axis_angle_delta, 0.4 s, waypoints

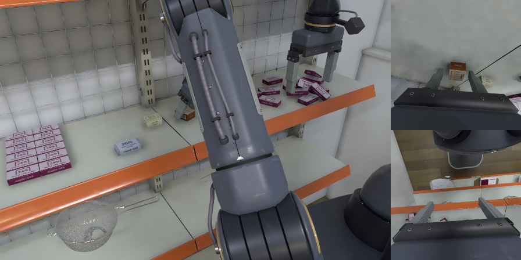R 325 -153 1131, 0 0 -100, 0 100 0, 110. L 587 37 992, 46 20 -87, -39 92 0, 62. Camera -144 422 1422, 74 -42 -52, -50 -86 -2

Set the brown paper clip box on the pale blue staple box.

right position: 0.0 0.0 0.0
left position: 0.0 0.0 0.0; rotation: -0.20 -0.97 -0.12 0.1; gripper: 2.9
